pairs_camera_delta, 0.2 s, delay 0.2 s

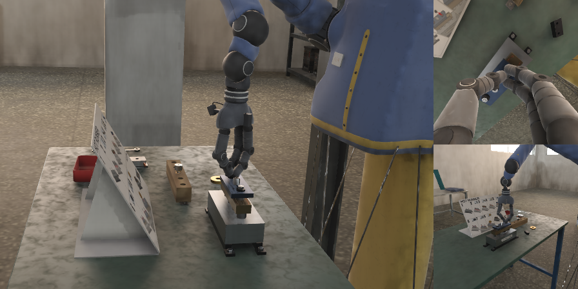R 38 61 1369, -5 96 28, 67 -17 72, 0, tips 0 -10 175, 15 6 177, -15 4 176. Base. Camera 604, 5 -96 -29

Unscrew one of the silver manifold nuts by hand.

position x=+2 y=+1 z=+1 rotation rx=+2.5 ry=-45.1 rz=-13.6 thumb thumb_x=+0 thumb_y=+2 thumb_z=-1 index index_x=+0 index_y=+0 index_z=-1 middle middle_x=+0 middle_y=+2 middle_z=+1 | base forward=+0 left=+0 turn_left=+0.0
